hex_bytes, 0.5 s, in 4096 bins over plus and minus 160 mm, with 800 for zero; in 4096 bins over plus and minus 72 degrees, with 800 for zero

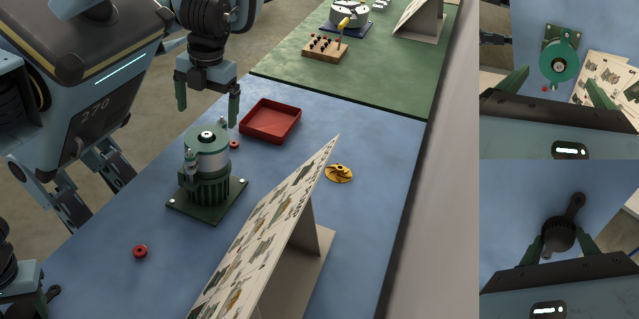R -369 683 366, 0 100 0, -97 0 -22, 64. L -55 465 699, -1 100 0, 89 1 -46, 110. Base. Camera 707, 2 65 76, 100 -3 0

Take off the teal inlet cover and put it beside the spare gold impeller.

7FD80577B8008008005C38057FF8B47FA804800000800800800
